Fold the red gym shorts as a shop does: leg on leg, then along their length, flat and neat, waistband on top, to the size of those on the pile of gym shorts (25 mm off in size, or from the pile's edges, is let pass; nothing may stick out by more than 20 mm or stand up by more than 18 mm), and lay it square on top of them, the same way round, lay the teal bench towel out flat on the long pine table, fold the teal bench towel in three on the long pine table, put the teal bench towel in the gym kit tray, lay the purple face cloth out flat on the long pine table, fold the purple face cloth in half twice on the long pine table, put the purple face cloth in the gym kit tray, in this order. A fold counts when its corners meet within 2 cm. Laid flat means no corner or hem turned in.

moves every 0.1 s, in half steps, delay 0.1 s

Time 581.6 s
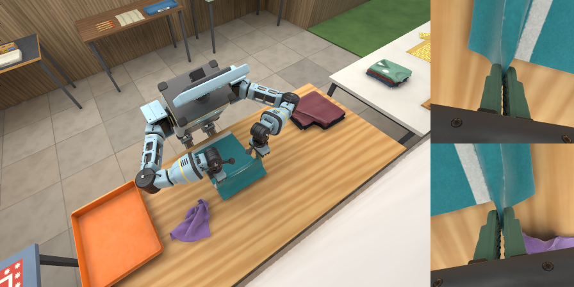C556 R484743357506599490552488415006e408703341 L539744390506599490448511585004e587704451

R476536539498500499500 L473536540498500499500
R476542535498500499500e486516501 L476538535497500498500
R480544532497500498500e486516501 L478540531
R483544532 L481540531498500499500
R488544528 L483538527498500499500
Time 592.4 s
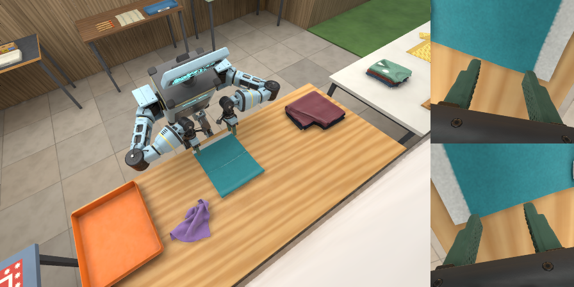C556 R450755412511598482551478417050e384713375 L506754446511598482449521583050e569710488

R478534540520500513503 L474538538520500513503
R482536529517500510500 L481542531517500510500
R490524517510500506495 L490528520510500506496
hold
hold
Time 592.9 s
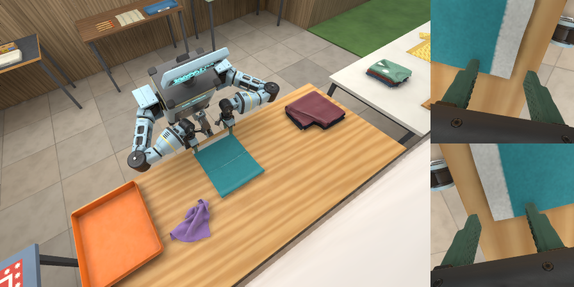C556 R445762421503600496552495415048e383718376 L501762454503600496448505585048e569715489

hold
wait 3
R501510498 L501508498
R499520497 L501518498
R498524499 L500522500
R500522500 L500522500
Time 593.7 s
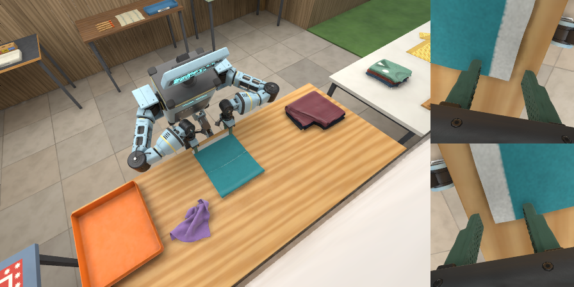C556 R445765420503600496553495415048e382720377 L501765454502600496448505585048e569717490

R500522500 L500524500
R498520499 L500524500
R498512499 L500514500
R500504500
hold
